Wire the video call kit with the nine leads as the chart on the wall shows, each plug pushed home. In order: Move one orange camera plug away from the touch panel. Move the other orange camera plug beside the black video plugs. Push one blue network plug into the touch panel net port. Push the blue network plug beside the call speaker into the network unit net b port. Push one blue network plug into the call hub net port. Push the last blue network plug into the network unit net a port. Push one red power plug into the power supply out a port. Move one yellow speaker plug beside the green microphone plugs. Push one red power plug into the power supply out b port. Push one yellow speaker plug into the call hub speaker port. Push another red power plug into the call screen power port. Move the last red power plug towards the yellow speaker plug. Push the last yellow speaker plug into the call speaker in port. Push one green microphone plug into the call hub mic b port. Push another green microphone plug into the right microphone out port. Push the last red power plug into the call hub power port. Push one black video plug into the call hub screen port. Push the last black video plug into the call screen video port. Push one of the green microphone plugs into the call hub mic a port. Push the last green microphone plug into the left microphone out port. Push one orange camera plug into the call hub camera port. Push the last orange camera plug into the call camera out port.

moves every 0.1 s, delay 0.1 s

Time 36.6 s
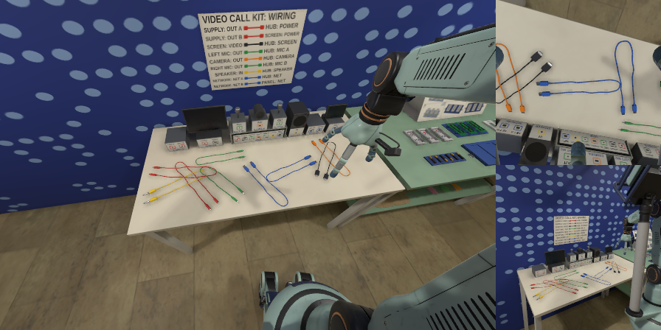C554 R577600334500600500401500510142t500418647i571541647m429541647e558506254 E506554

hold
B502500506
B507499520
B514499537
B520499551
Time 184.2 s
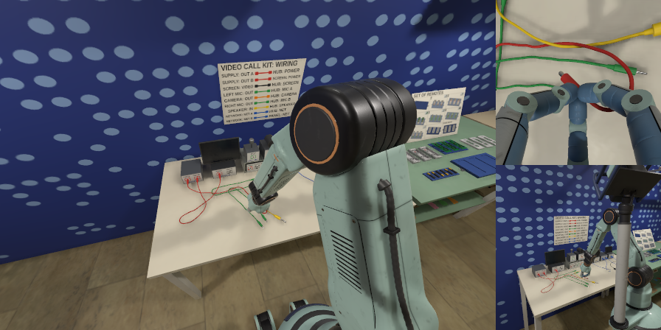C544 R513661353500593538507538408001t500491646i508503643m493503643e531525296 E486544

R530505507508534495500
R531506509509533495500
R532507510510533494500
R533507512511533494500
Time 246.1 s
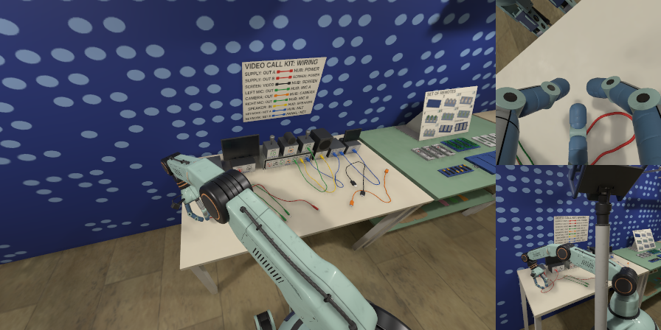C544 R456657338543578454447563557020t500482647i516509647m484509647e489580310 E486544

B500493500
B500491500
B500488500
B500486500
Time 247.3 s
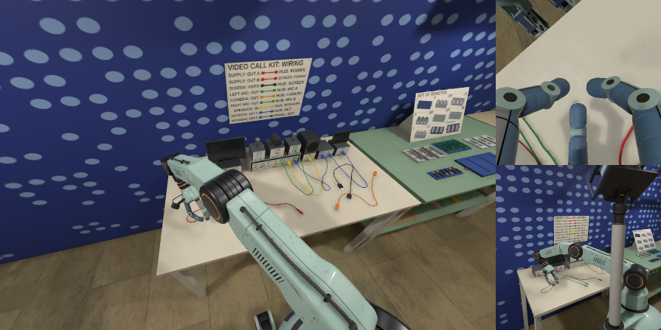C544 R456657338543578454447563557020t500482647i516509647m484509647e487580309 E486544

B500467500
B500465500
B500465501
B500463501
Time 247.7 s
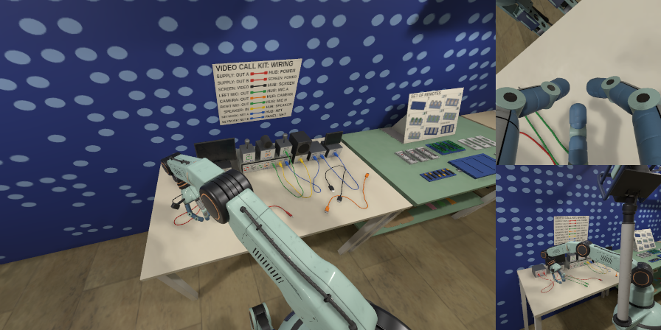C544 R456657338543578454447563557020t500482647i516509647m484509647e487580309 E486544

B500463500
B500462500
B501462500
B501460500
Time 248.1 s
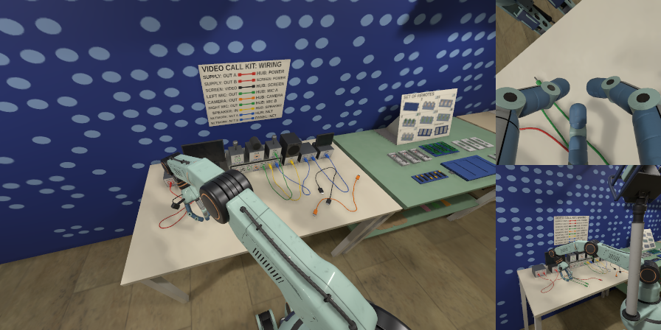C544 R456657338543578454447563557020t500482647i516509647m484509647e487580309 E486544

B500460500
B500461500
B500461500
B500461500
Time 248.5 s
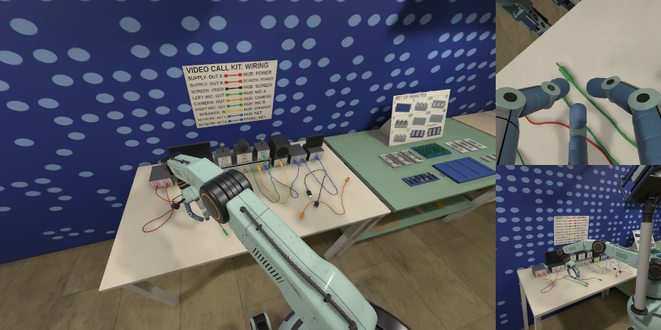C544 R456657338543578454446563557020t500482647i516509647m484509647e486580309 E486544

B500462500
B500462500
B500463500
B501464500
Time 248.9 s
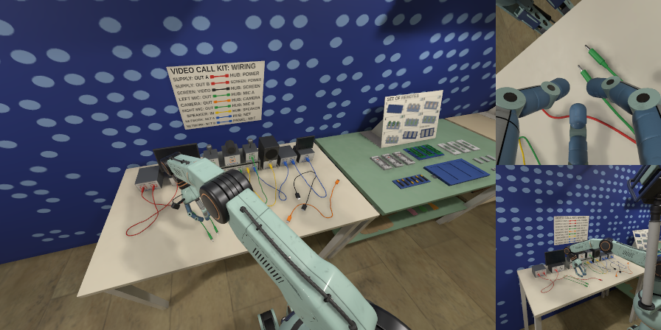C544 R456657338543578454447563557020t500482647i516509647m484509647e487580309 E486544

B501465500
B500467501
B500468501
B500470500
